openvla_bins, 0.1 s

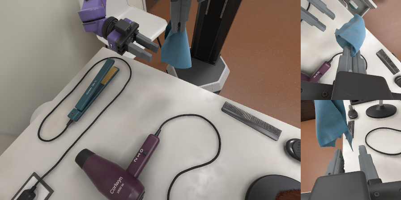R 2 -142 432, 85 52 -9, -52 79 -32, 29. L 59 -163 307, 11 31 94, 99 -6 -10, 5. Camera 1241, -12 -44 -89

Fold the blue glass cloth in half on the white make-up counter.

133 131 127 128 128 128 78 128 128 128 128 128 128 0
